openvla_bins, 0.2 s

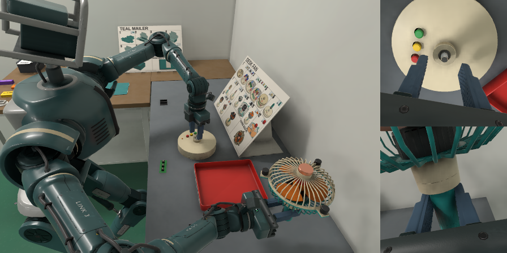R 269 212 639, 98 -13 17, 22 59 -78, 29. L 23 27 972, -1 81 59, 55 50 -67, 43. Base. Camera 673, 1 -81 -59

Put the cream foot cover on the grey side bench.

128 128 128 128 128 128 0 131 135 135 128 129 129 100 128 128 128
